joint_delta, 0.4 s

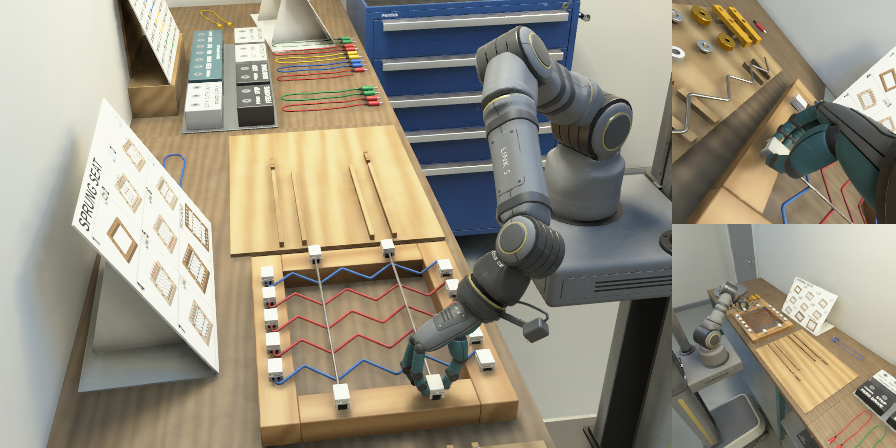R joints -25 51 48 86 -84 64 104, 414 409 55, 2 1 -100, 100 -1 2, 14, tips 13 26 104, 20 52 105, 6 52 105. Torso joints 575. Base. Camera 619 1151 743, -10 -86 -51, -99 12 -2

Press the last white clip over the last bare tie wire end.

R496506495497496497504486t502518494i499492497m500491496 B500500500
